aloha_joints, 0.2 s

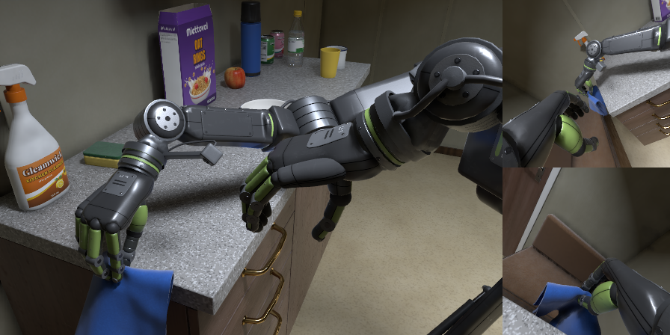R joints 72 12 -31 39 69 -62 -43, 729 -116 53, 21 22 -95, 64 71 30, 4, tips 13 32 125, 19 50 125, 4 51 127, -13 47 122, -28 49 109. L joints 113 33 -96 99 86 -51 34, 531 14 178, 12 -12 -99, -76 63 -17, 49, tips 14 -15 124, 21 -79 125, 3 -79 125, -12 -80 122, -28 -82 109. Torso joints 350. Camera 709 340 453, -32 -81 -49, -93 36 0
[1.966, 0.569, -1.682, 1.731, 1.499, -0.897, 0.593, 0.51, 0.014, -0.015, 0.124, 0.021, -0.079, 0.125, 0.003, -0.079, 0.125, -0.012, -0.080, 0.122, -0.028, -0.082, 0.109, 1.265, 0.212, -0.542, 0.673, 1.209, -1.078, -0.759, 0.04, 0.013, 0.032, 0.125, 0.019, 0.050, 0.125, 0.004, 0.051, 0.127, -0.013, 0.047, 0.122, -0.028, 0.049, 0.109, 0.350]

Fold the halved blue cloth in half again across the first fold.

[1.964, 0.570, -1.684, 1.733, 1.496, -0.896, 0.595, 0.52, 0.015, -0.015, 0.124, 0.021, -0.079, 0.125, 0.004, -0.079, 0.125, -0.012, -0.080, 0.122, -0.028, -0.081, 0.109, 1.208, 0.297, -0.592, 0.825, 1.257, -1.124, -0.716, 0.00, 0.017, 0.058, 0.116, 0.019, 0.035, 0.119, 0.004, 0.044, 0.123, -0.013, 0.047, 0.122, -0.028, 0.050, 0.109, 0.351]
